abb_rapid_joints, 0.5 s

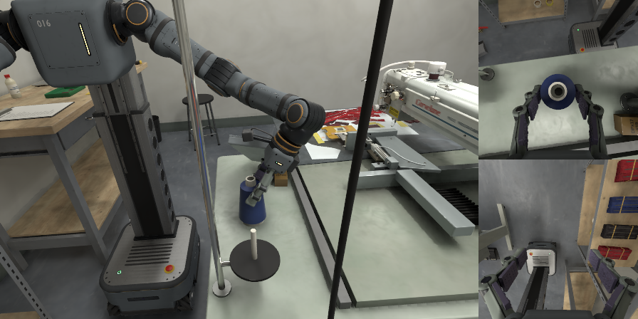R joints 55 0 59 0 -114 0, 641 -216 212, 0 0 -100, 0 -100 0, 106. L joints 25 50 51 70 -106 57, 438 504 92, -6 -52 -85, -99 12 0, 59. Torso joints 733. Camera 993 476 498, -87 0 -49, 4 100 -7
T_ROB_R: MoveAbsJ [55.4,0.1,59.1,0.0,-114.3,0.0], vmax, fine, tool0;
T_ROB_R: g_MoveTo 105.9;
T_ROB_L: MoveAbsJ [25.2,50.4,50.8,70.3,-105.8,57.2], vmax, fine, tool0;
T_ROB_L: g_MoveTo 59.4;
Set_torso [733.3];

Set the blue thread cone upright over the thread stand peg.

T_ROB_R: MoveAbsJ [55.2,0.1,59.4,0.1,-114.5,0.0], vmax, fine, tool0;
T_ROB_R: g_MoveTo 106.0;
T_ROB_L: MoveAbsJ [20.6,59.0,62.5,83.4,-107.1,70.7], vmax, fine, tool0;
T_ROB_L: g_MoveTo 49.9;
